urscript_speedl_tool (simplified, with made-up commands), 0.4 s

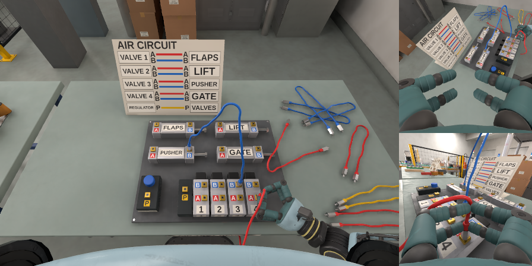R 171 553 155, -77 6 64, 63 -10 77, 0, tips 19 0 107, 19 14 108, -19 11 108, -19 -10 109. L -381 238 261, 60 66 45, 50 13 -86, 26, tips 19 21 109, 19 -21 109, -19 -21 109, -19 21 109. Base. Head 0 57. Camera 1479, 0 84 54, 100 0 0

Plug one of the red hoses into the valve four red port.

right: speedl(in_tool([-0.003, -0.001, -0.001, 0.00, 0.00, 0.00]), a=5)
right: rq_move(255)
right: set_thumb([0.000, 0.000, 0.000])
right: set_index([0.000, 0.000, 0.000])
right: set_middle([0.000, 0.000, 0.000])
right: set_ring([0.000, 0.000, 0.000])
left: speedl(in_tool([0.000, 0.001, -0.001, 0.00, 0.00, 0.00]), a=5)
left: rq_move(195)
left: set_thumb([0.000, 0.000, 0.000])
left: set_index([0.000, 0.000, 0.000])
left: set_middle([0.000, 0.000, 0.000])
left: set_ring([0.000, 0.000, 0.000])
set_base([0.000, 0.000, 0.000])
set_head([0.00, 0.00])
